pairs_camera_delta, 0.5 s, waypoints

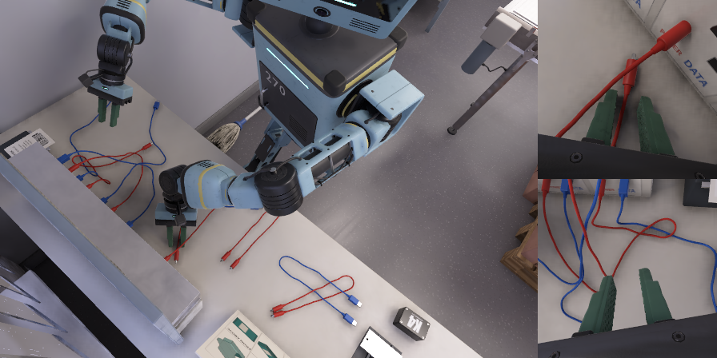R -484 -177 1013, -31 82 48, -92 -38 5, 27. L -272 188 999, -12 89 43, -99 -5 -16, 24. Base. Camera 1008, 15 -49 -86

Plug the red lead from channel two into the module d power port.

R: position x=+0 y=+0 z=+0 rotation rx=+0.6 ry=+0.4 rz=-0.1 | L: position x=+0 y=+21 z=-11 | base forward=+0 left=+0 turn_left=+0.0
